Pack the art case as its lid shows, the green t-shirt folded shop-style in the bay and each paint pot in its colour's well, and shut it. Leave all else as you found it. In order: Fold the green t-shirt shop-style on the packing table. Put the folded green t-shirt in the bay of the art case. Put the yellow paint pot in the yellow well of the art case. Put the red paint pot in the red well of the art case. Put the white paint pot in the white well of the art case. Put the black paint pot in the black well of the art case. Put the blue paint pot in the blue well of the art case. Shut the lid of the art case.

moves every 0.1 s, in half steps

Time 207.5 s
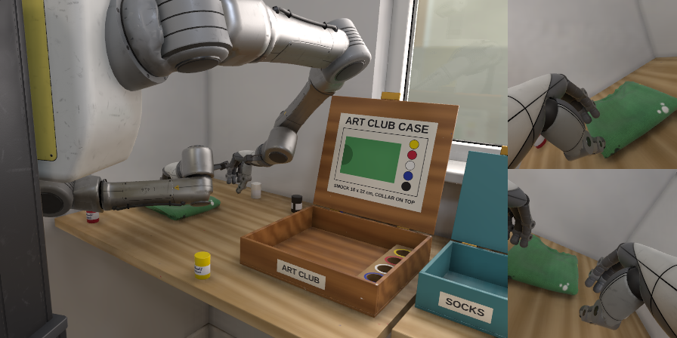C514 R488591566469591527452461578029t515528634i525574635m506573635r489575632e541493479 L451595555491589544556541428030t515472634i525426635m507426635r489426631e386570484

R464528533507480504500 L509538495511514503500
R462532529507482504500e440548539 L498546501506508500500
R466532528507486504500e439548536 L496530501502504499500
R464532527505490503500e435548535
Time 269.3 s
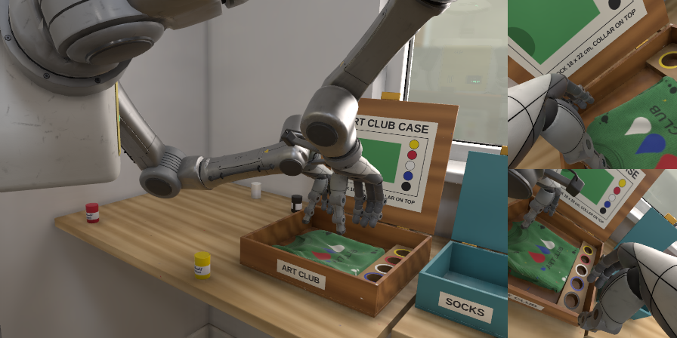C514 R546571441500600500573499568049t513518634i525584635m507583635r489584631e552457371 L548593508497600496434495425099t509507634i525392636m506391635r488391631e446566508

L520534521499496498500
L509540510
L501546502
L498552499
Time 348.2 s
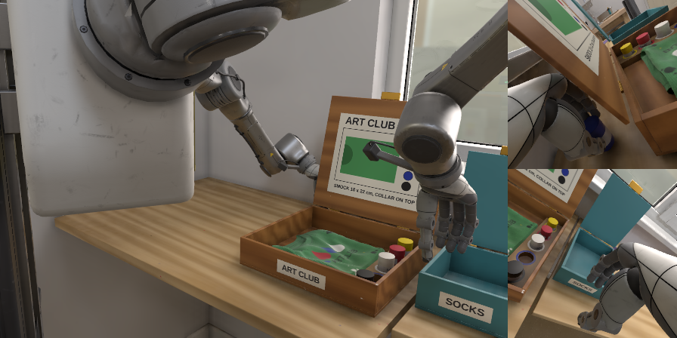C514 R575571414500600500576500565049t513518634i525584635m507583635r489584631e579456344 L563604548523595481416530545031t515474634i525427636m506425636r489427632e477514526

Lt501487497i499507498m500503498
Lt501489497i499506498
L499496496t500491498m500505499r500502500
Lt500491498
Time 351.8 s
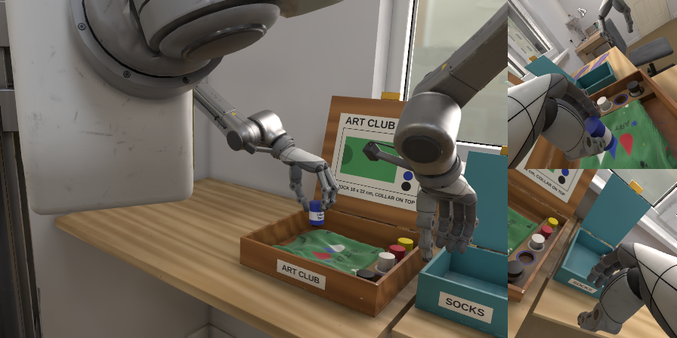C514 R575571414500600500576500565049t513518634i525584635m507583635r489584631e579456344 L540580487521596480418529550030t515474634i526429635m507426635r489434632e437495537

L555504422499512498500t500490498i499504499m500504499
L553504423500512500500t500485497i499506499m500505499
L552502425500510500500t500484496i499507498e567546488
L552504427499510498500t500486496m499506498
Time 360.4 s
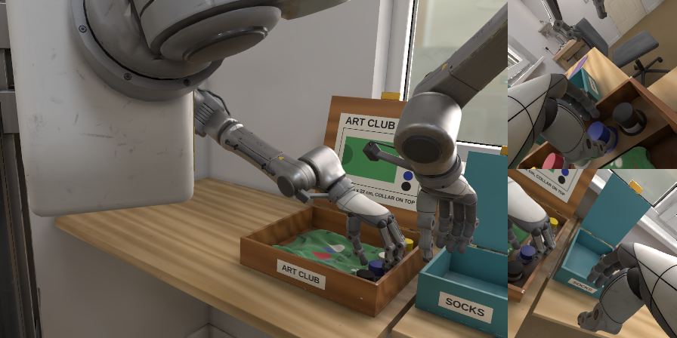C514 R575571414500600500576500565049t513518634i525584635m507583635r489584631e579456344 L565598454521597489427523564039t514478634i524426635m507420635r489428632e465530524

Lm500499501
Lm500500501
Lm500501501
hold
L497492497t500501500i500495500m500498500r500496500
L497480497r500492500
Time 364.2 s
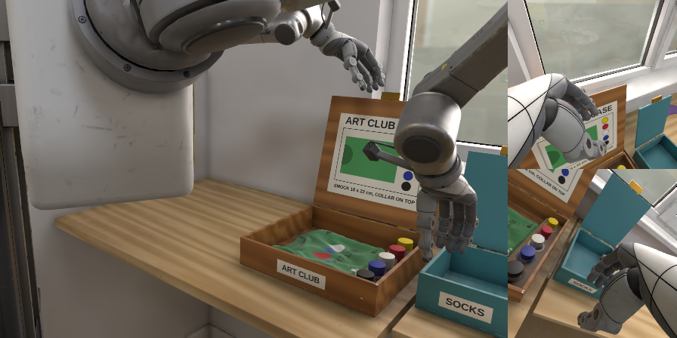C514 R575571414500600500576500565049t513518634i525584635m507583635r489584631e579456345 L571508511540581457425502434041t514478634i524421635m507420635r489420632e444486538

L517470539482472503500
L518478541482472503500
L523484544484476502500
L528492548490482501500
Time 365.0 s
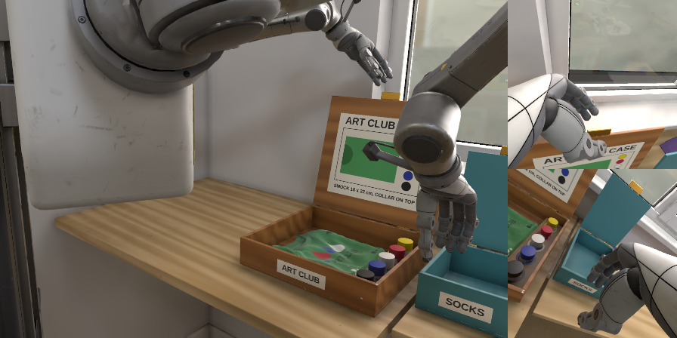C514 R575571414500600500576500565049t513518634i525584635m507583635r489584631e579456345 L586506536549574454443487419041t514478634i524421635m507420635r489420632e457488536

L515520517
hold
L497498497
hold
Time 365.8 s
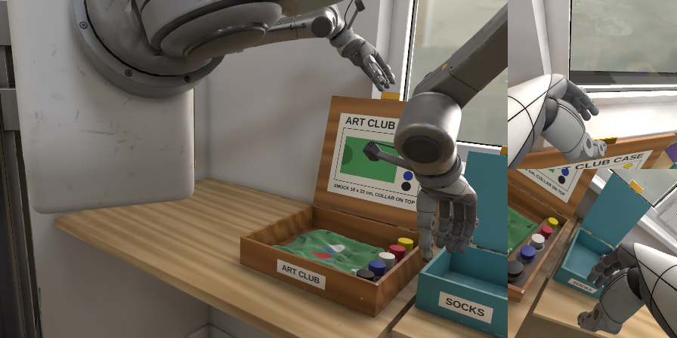C514 R575571414500600500576500565049t513518634i525584635m507583635r489584631e579456344 L588510539549574454443487419041t514478634i524421635m507420635r489420632e459490536

L509526493497500503500
L509528493
L509526495
L507522494
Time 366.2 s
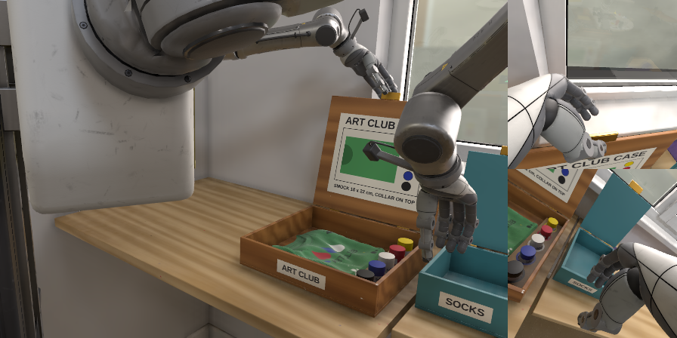C514 R575571414500600500576500565049t513518634i525584635m507583635r489584631e579456344 L591516538547574453443485419041t514478634i524421635m507420635r489420632e461493535

L504514493
L502508493
hold
hold
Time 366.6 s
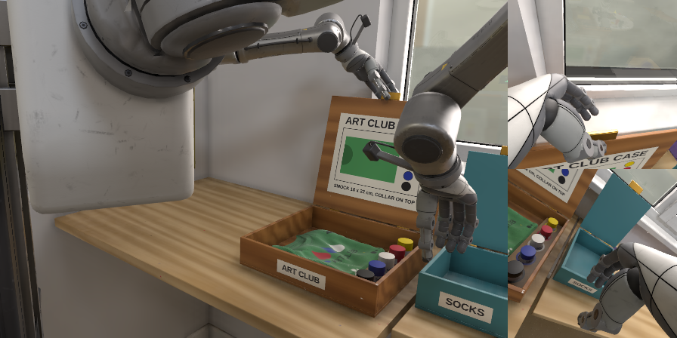C514 R575571414500600500576500565049t513518634i525584635m507583635r489584631e579456344 L592519537547574453443485419041t514478634i524421635m507420635r489420632e462494535

hold
L493496491501500498500
L487494483503500495500
L482492480502500493500
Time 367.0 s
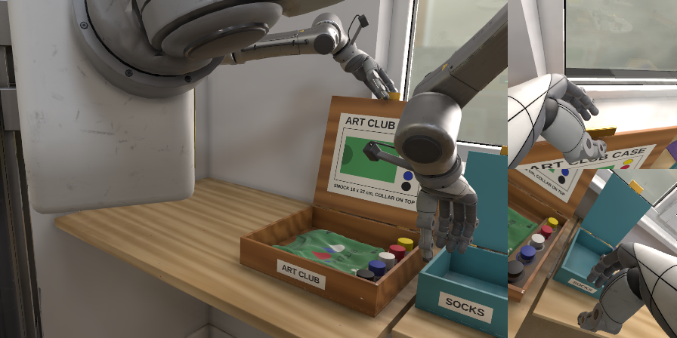C514 R575571414500600500576500565049t513518634i525584635m507583635r489584631e579456344 L590518536549574454443487419041t514478634i524421635m507420635r489420632e460495535

L484492481500502494500
L492496488
L498496494
hold
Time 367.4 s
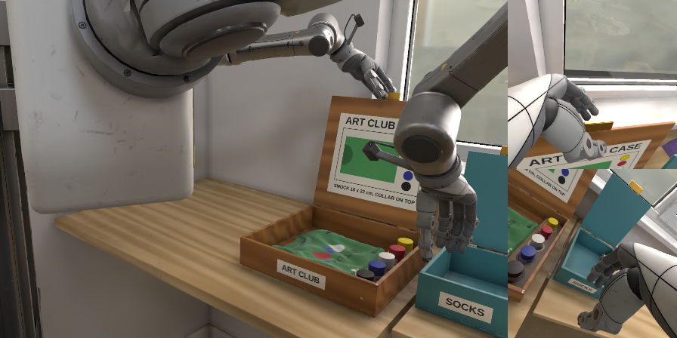C514 R575571414500600500576500565049t513518634i525584635m507583635r489584631e579456344 L589517534550573453442488419041t514478634i524421635m507420635r489420632e457495536

hold
L494496493501500498500t501497500i500501500m500501500r500502500
L489496489503502497500t501494500i500505500m500505500r500506500
L485494483503502495500i500508500m500508500r500509500
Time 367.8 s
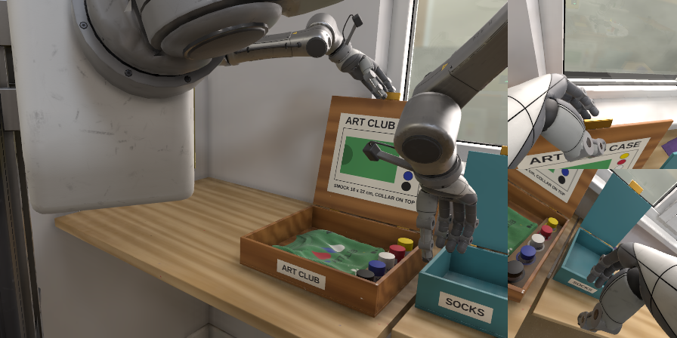C514 R575571414500600500576500565049t513518634i525584635m507583635r489584631e579456344 L588517533551573454441490420034t514474634i524424635m507423635r489423632e456495536

L481494478502502493500t501495500i500510500m500510500r500506500
L480494472502502491500t501495500i500505500m500505500r500506500
L477494471502504491500t501495500i500498500m500504500
L477492471502504491500t500498499i500501499m500499500r500506500
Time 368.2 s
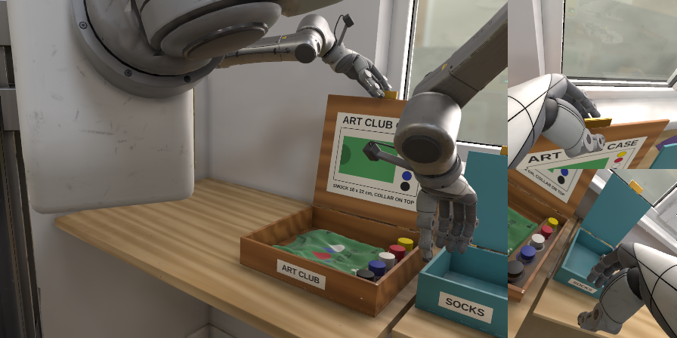C514 R575571414500600500576500565049t513518634i525584635m507583635r489584631e579456344 L583516528555570454439496421023t515468634i525428635m507430635r489430632e450496537

L477492471502504491500t500493498i500506499m500502499r500501500
L478494473502504491500t501489497i499510498m500504499e478502502
L478496473502504491500t501488497i499508498
L475498472504504491500t500491497i499506498m500503499
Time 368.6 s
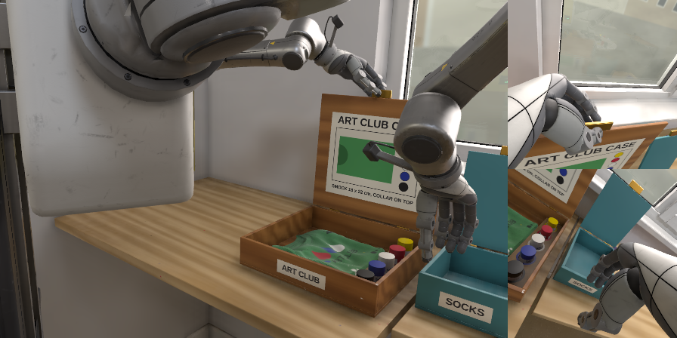C514 R575571414500600500576500565049t513518634i525584635m507583635r489584631e579456344 L579515522558567454437501422006t517458632i524437633m507434634r489431632e444497537

L476498473504504491500t498508503i501495502m500498501
L477500471502506493500t498512503i501494502m500498501
L479500470502506493500i501494502
L477502469504506491500t499504500i500498500
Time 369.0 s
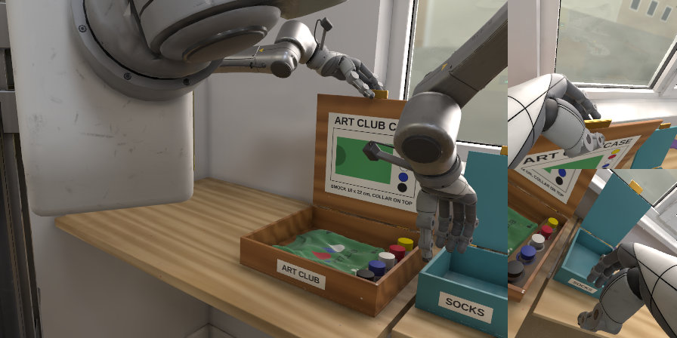C514 R575571414500600500576500565049t513518634i525584635m507583635r489584631e579456344 L574515516561565454435507424020t515468634i525431636m507432635r489431632e439499537

L474502468504506491500t500499500
L474504466506506490500t500499500i500501500
L471506464505506488500t500499500
L468508461505508488500
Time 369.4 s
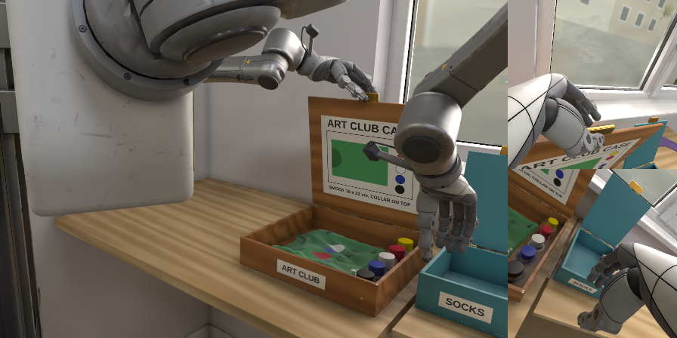C514 R575571414500600500576500565049t513518634i525584635m507583635r489584631e579456344 L568516509564562454433515428019t516468634i525432636m507432635r489431632e433504536

L470506461506508490500
L482504472504506493500
hold
hold
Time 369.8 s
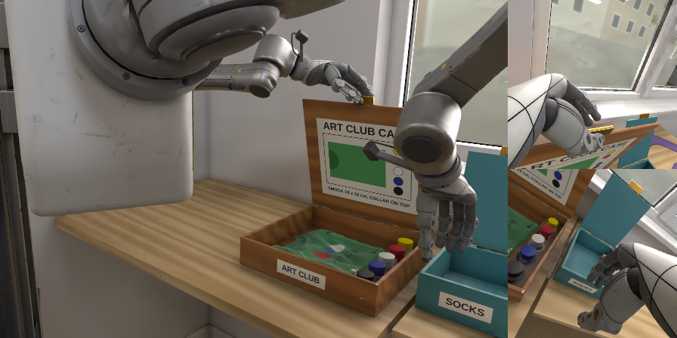C514 R575571414500600500576500565049t513518634i525584635m507583635r489584631e579456344 L565517505565560453431520430019t516468634i525432636m507432635r489431632e429508535

Lt500499500
L497498497
L487500485503502497500
L478504473504504493500t500499500
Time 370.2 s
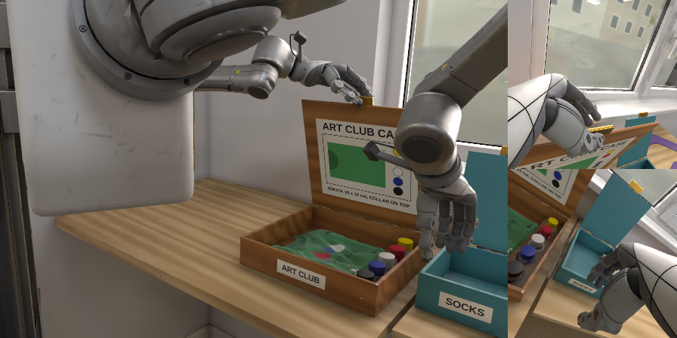C514 R575571414500600500576500565049t513518634i525584635m507583635r489584631e579456344 L564517503565560453431522431019t516467634i525432636m507432635r489431632e428509535

L470510461507508490500e478530489
L464516454509510487500
L461522449511512487500
L460526447511512487500
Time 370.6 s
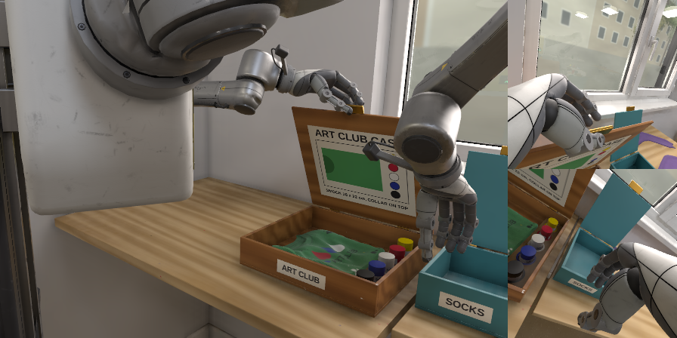C514 R575571414500600500576500565049t513518634i525584635m507583635r489584631e579456344 L556521493567557453428533439019t516468634i525432636m507432635r489431632e421518531

L462528446513512486500
L462532446515512487500
L462536446516512491500
L463540448517510493500t500498500
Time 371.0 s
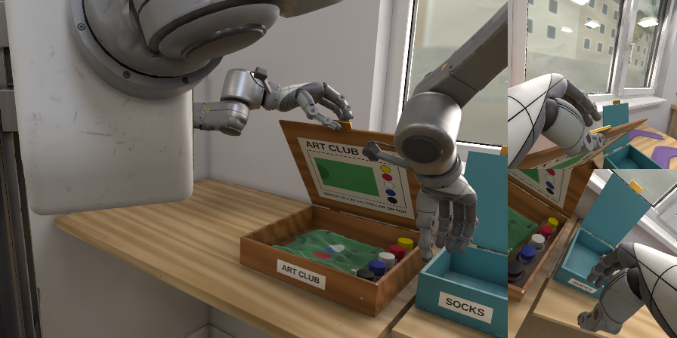C514 R575571414500600500576500565049t513518634i525584635m507583635r489584631e579456344 L548528482568557454427546449019t516468635i525432636m507432635r489431632e414530524

L463542450519508495500e474538472
L464544452519508495500t500498499e473536470
L466546453519510495500e472538466
L469548455519508495500t500498499e471540462
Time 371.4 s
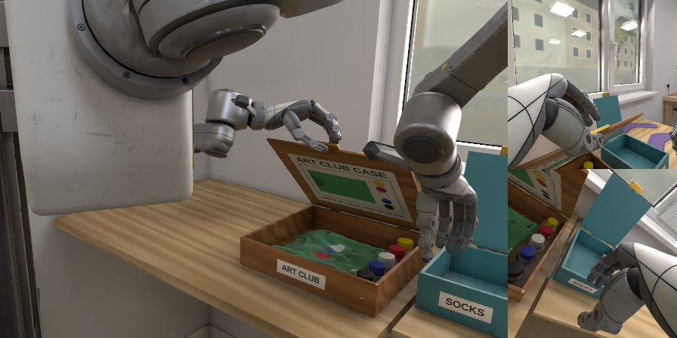C514 R575571414500600500576500565049t513518634i525584635m507583635r489584631e579456344 L540539472568561459427556460019t516468634i525432636m507432635r489431632e407539517

L469550457519508495500e472540460
L470554459519508495500t501497499e469540457
L473556462520506497500
L476558465520506497500
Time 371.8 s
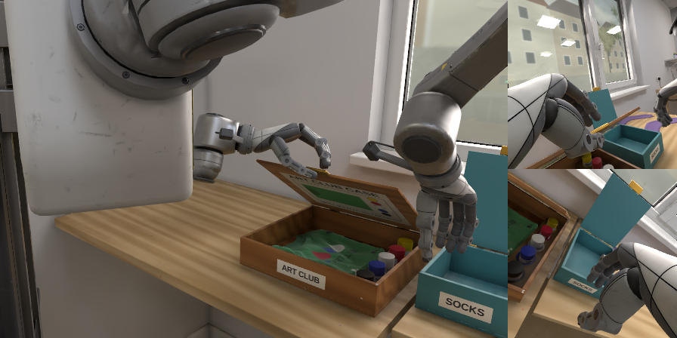C514 R575571414500600500576500565049t513518634i525584635m507583635r489584631e579456345 L534551464569564466428563472018t516467634i525432636m507432635r489431632e400548507

L477556469518506497500t500498500
L480554472518504497500
L483552476518504497500
L483552478518504497500
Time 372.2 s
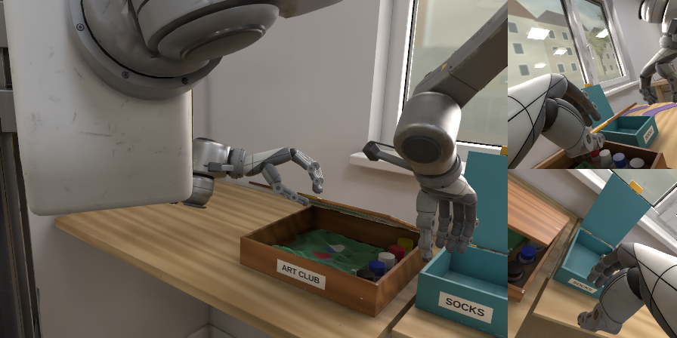C514 R575571414500600500576500565049t513518634i525584635m507583635r489584631e579456345 L530564459570566473429568484019t516467634i525432636m507432635r489431632e393556494

L484546481516502498500
L487540483512502497500
L492534486510502497500
L493530490510502497500t500497500
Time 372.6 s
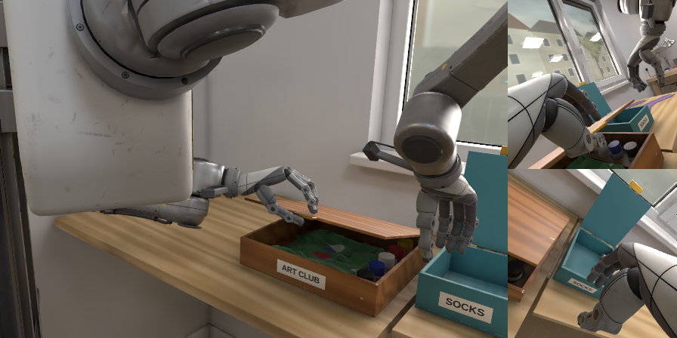C514 R575571414500600500576500565049t513518634i525584635m507583635r489584631e579456345 L528573456571567479430571491019t516467634i525432636m507432635r489431632e389562481

L495524491508500498500
L496518493506500498500
L497510497
hold
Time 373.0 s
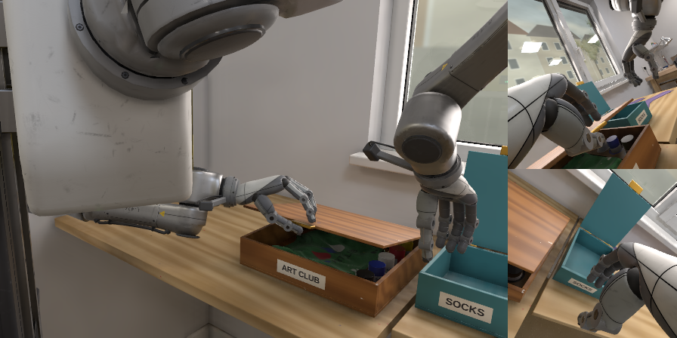C514 R575571414500600500576500565049t513518634i525584635m507583635r489584631e579456345 L527576455572567481431572494018t516467635i525432636m507432635r489431632e387565474

L499498498
L499498498
L499500498
L499508496504500499500
L496520495508500498500
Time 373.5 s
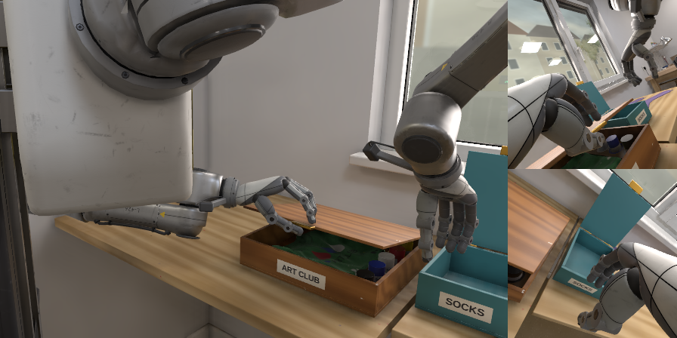C514 R575571414500600500576500565049t513518634i525584635m507583635r489584631e579456345 L527577455572567482431572494018t516467635i525432636m507432635r489431632e387565473

L496528493508500498500t500498499
L495532491510500497500
L496534493510500497500
L496532493510500497500
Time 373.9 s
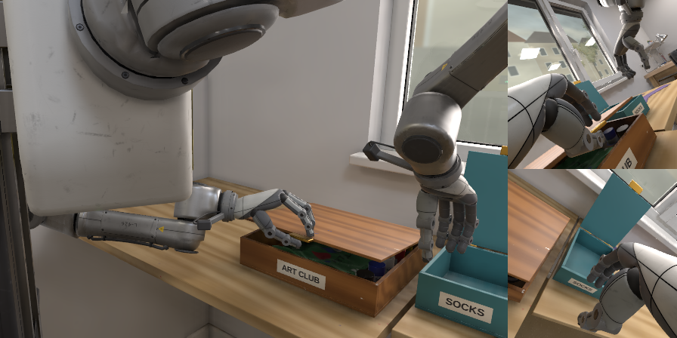C514 R575571414500600500576500565049t513518634i525584635m507583635r489584631e579456345 L527584454573566486433574499019t516467634i525432636m507432635r489431632e386569460

L496528495510500497500
L496526495508500498500
L497522497506500498500
L497518497506500498500e507508467
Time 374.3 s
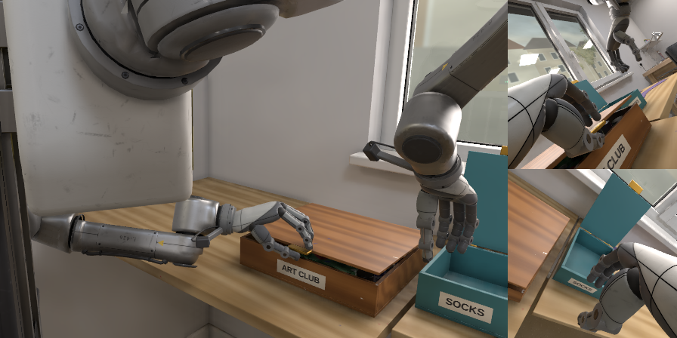C514 R575571414500600500576500565049t513518634i525584635m507583635r489584631e579456345 L526590453575566490434575504019t516467634i525432636m507432635r489431632e387572449

L497516497506500500500e507506473
L498514499504500501500e507506481
L498512499504500499500e506504486
L498510499e507504488
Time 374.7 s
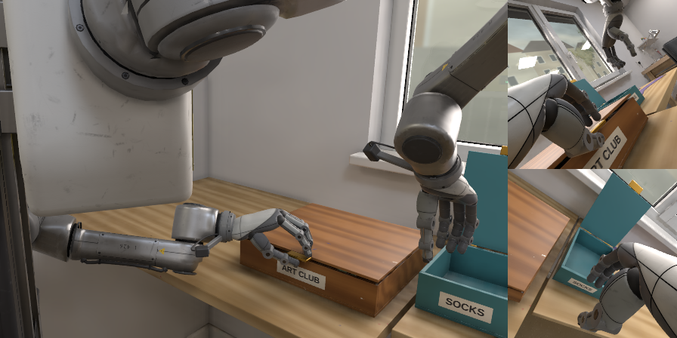C514 R575571414500600500576500565049t513518634i525584635m507583635r489584631e579456345 L526594453575565493435576507018t516467634i525432636m507432635r489431632e388573442

L498510499504500499500e507504488
L499508498
L499504498
Lt500501500
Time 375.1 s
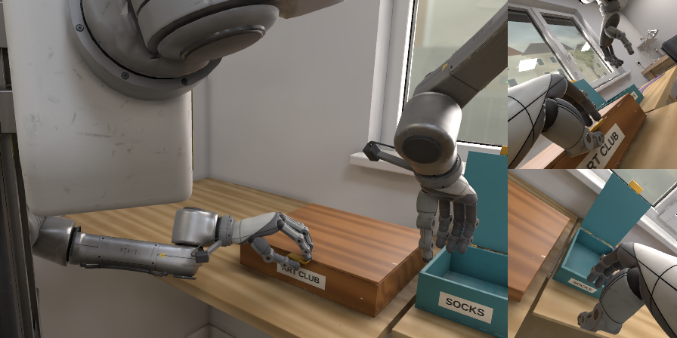C514 R575571414500600500576499565049t513518634i525584635m507583635r489584631e579456345 L526596453576565494435576508017t516465634i525432636m507431635r489431632e389573440

hold
hold
L493500498t499504500i500496499m500497500r500497500
L485500498t499508500i500492499m500492500r500493500
L474498497t498510500i500487499m499488499r500490500
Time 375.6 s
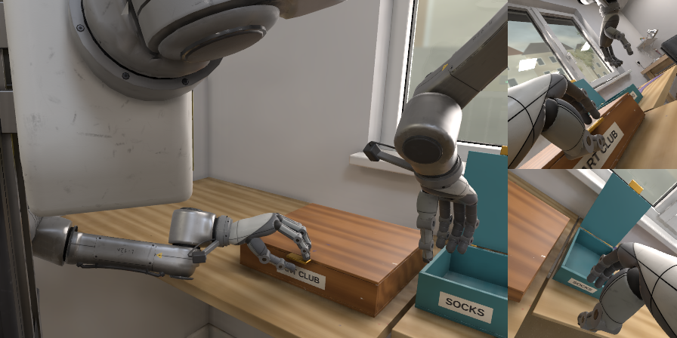C514 R575571414500600500576500565049t513518634i525584635m507583635r489584631e579457345 L524596452575565494435576508029t515471634i525426635m507426635r489426632e388573439

L464496498t498511500i500489500m500489500r500489500
L452492499t498511500i500490501m500490500r500489500
L445484503t498511500i500491501m500491501r500489499
L440466508t498511500i500490500m500490500r500489499
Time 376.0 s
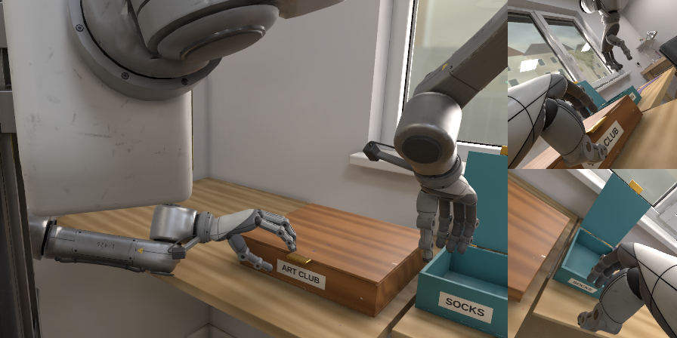C514 R575571414500600500576500565049t513518634i525584635m507583635r489584631e579456345 L513593453575565494435576508056t513485634i525413636m506413635r489412631e380568435

L440448517t499509500i500492500m500492500r500492500
L442436522r500495500
L447430527499500498500
L457432524
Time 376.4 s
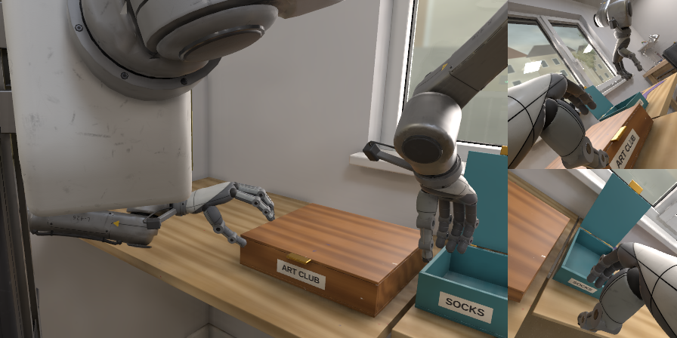C514 R575571414500600500576500565049t513518634i525584635m507583635r489584631e579456345 L501579458576565494435576508069t512492634i525406636m506407635r489406631e367558440

L466438520
L477454515e478474517
L488472508
L495486504
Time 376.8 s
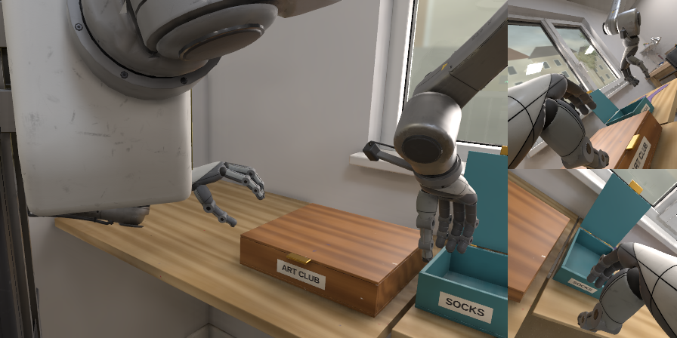C514 R575571414500600500576500565049t513518634i525584635m507583635r489584631e579456345 L497571461576565494435576508069t512492634i525406636m506407635r489406631e361551444

hold
L499498498
hold
hold
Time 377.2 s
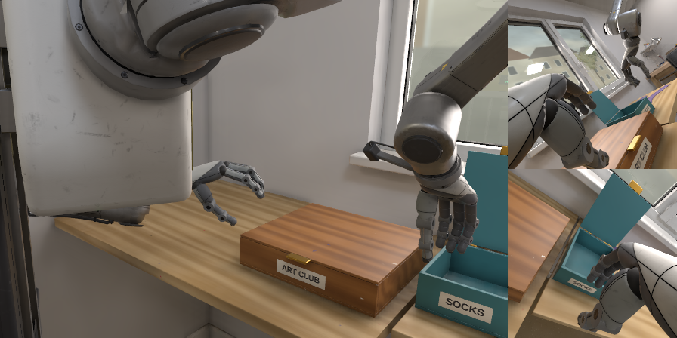C514 R575571414500600500576500565049t513518634i525584635m507583635r489584631e579456345 L497571461576565494436576508069t512492634i525406636m506407635r489406631e361551444

hold
hold
hold
hold
